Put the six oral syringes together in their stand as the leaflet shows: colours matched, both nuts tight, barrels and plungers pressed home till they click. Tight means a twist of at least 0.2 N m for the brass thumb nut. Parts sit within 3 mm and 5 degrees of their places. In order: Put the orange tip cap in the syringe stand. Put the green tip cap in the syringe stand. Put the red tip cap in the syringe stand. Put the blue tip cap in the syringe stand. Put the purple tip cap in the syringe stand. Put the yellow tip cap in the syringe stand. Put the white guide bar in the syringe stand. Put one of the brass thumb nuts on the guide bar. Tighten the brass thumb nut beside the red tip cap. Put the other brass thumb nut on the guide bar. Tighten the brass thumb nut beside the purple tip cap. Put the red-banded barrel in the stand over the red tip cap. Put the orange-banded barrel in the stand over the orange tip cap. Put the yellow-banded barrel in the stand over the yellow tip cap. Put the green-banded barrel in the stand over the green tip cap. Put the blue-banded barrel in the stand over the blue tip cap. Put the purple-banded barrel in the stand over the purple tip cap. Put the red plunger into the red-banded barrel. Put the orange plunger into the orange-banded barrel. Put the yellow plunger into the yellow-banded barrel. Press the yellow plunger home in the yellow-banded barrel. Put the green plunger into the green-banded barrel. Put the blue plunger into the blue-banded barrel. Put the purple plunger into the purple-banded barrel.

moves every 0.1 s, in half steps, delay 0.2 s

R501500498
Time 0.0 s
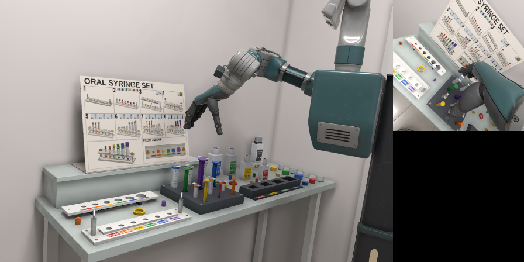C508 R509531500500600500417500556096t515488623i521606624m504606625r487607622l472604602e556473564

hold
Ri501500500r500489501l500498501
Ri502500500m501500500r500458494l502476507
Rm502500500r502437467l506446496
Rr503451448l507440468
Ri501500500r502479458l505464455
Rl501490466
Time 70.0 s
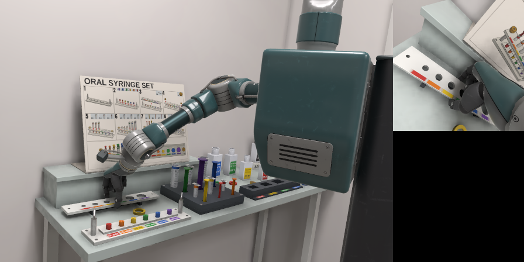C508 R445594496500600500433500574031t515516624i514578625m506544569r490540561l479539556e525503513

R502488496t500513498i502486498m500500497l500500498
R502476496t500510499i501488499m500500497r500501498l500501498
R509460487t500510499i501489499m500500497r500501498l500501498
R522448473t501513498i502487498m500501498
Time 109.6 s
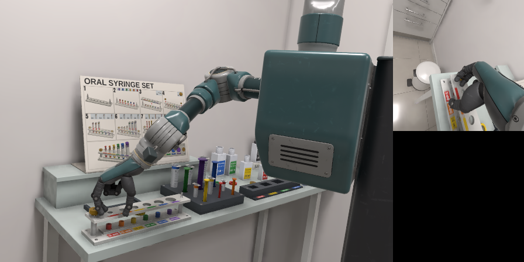C508 R457579441499600500400499498040t515516625i524576625m505567623r490540566l479539560e518496508

R473506512m502515503
R481502522m501509501
R491498525m500503500
R498498524m498495500
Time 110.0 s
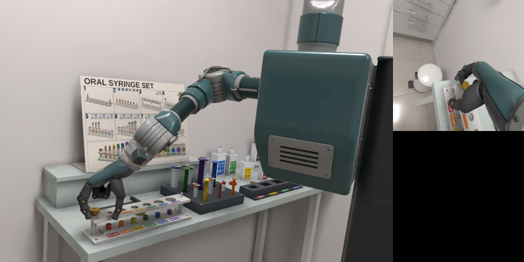C508 R451580442500600500400500497049t515516625i524577625m508584626r490540566l479539560e517496507

R500498525m498493499
R501500528
R508500527i499496500m499496499
R516500525
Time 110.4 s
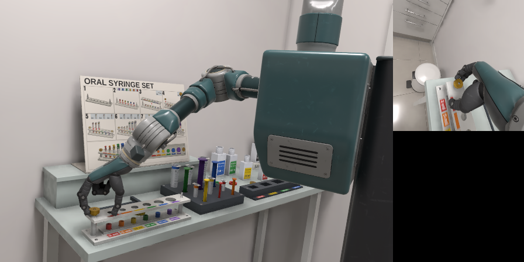C508 R450580447500600500400500496049t515516625i525581626m507579626r490540566l479539560e520495510

R525502513i498492499
R530502500i499491499e513496509
R529500484i500492499
R522500473
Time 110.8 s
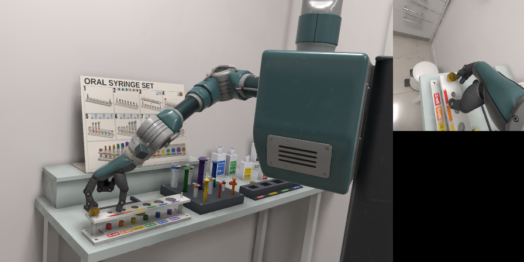C508 R454580452500600500400500497046t515516625i523578625m506577625r490540566l479539560e524495513

R512500466i501498500
R506500464i501502501
R502502462i502505501
R500502463i502507501m501501501
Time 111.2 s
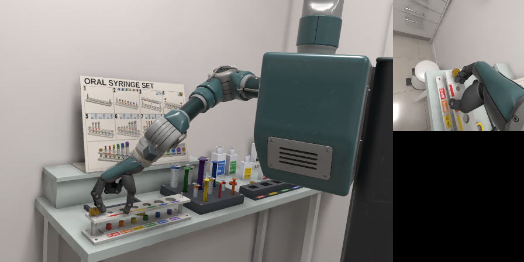C508 R458580447500600500400500497042t515516625i522570625m505576625r490540566l479539560e523495512

R492502461i502507501m502505502
R483504461m502509502
R476506473i500501500m502513503
R471506491i499499500m503517504
